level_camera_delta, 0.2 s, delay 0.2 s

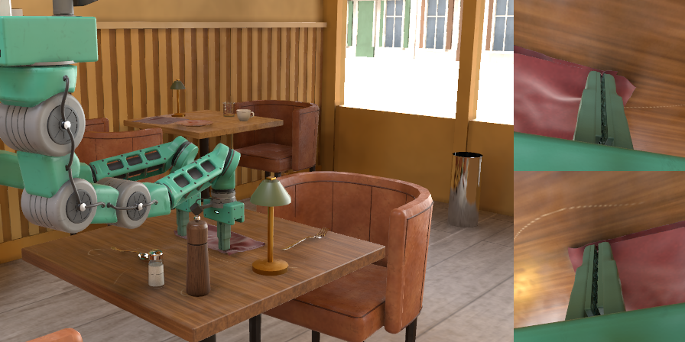R -85 599 1687, 1 100 -1, -70 1 71, 2. L -208 603 1820, 0 100 -1, -71 1 71, 2. Base. Camera 1351, 0 22 98, 100 0 0

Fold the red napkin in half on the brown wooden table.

R504499495501500501514 L500501499500500501502 B500500500
